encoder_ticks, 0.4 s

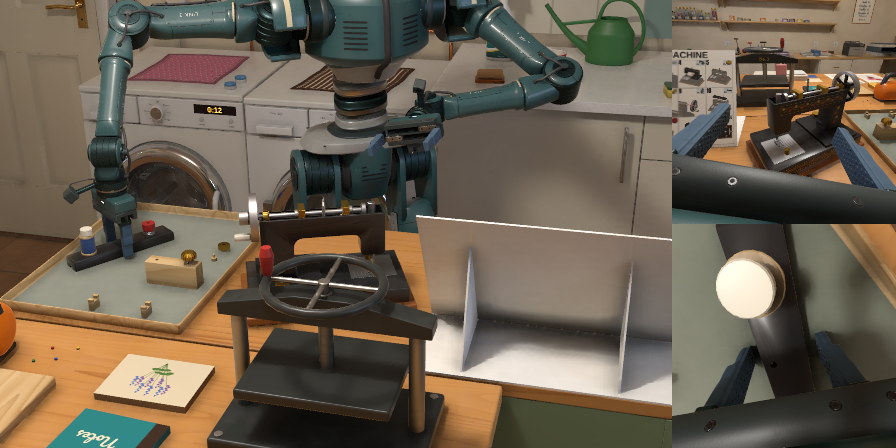R joints 56 99 -102 85 -77 45 -131, 218 -631 22, 0 0 -100, -94 -35 0, 66. L joints 62 27 -103 124 -35 -61 -97, 414 -74 229, 76 -64 -6, -64 -74 -21, 110. Torso joints 509. Base. Camera 2088 -742 888, -87 27 -42, 31 95 -3
2683,3179,886,3015,1169,2559,560,66,2754,2359,871,3458,1649,1351,947,110,509,0,0,2048

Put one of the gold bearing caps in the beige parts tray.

2675,3203,919,3036,1161,2583,564,66,2762,2360,875,3467,1662,1347,940,110,503,0,0,2048
